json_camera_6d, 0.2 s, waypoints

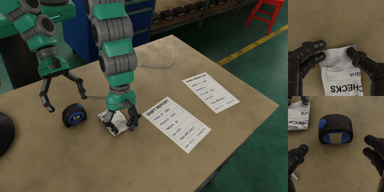R -249 17 716, 34 93 12, -77 35 -53, 93, tips 0 -56 146, 12 54 146, -12 54 147. L -69 102 717, 0 82 57, -88 27 -39, 33, tips 0 26 146, 12 -25 147, -12 -25 147. Camera 602, 14 -70 -70
{"right": {"position": [-0.249, 0.017, 0.716], "rotation": [0.533, -0.084, -0.842, -0.774, 0.354, -0.525], "gripper": 0.093, "thumb": [0.000, -0.056, 0.146], "index": [0.012, 0.054, 0.146], "middle": [-0.012, 0.054, 0.147]}, "left": {"position": [-0.069, 0.102, 0.717], "rotation": [0.472, 0.506, -0.722, -0.881, 0.272, -0.386], "gripper": 0.033, "thumb": [0.000, 0.026, 0.146], "index": [0.012, -0.025, 0.147], "middle": [-0.012, -0.025, 0.147]}}

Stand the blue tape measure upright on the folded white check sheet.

{"right": {"position": [-0.248, 0.021, 0.717], "rotation": [0.533, -0.084, -0.842, -0.774, 0.354, -0.526], "gripper": 0.093, "thumb": [0.000, -0.055, 0.145], "index": [0.012, 0.054, 0.146], "middle": [-0.012, 0.054, 0.146]}, "left": {"position": [-0.070, 0.107, 0.723], "rotation": [0.472, 0.506, -0.722, -0.881, 0.272, -0.386], "gripper": 0.036, "thumb": [0.000, 0.028, 0.146], "index": [0.012, -0.025, 0.147], "middle": [-0.012, -0.026, 0.148]}}
